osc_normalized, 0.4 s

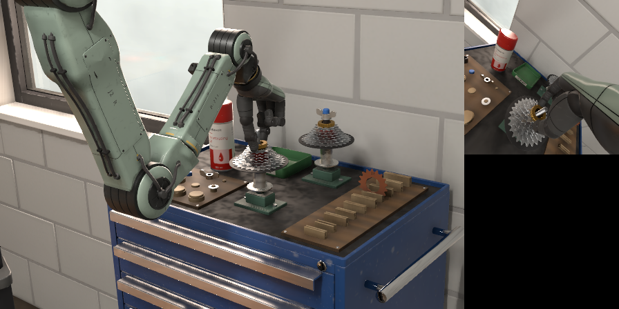R 548 257 148, 0 0 -100, 87 50 1, 19, tips 15 30 149, 23 82 150, 8 53 84, -14 49 75. Base. Camera -190 -1109 656, 42 85 -33, 89 -45 -5

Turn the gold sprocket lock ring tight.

[0.000, 0.000, 0.000, 0.000, 0.000, 0.000, 0.54, -0.016, -0.092, 0.012, 0.002, 0.085, 0.010, 0.000, 0.000, 0.000, 0.000, 0.000, 0.000, 0.000, 0.000, 0.000]
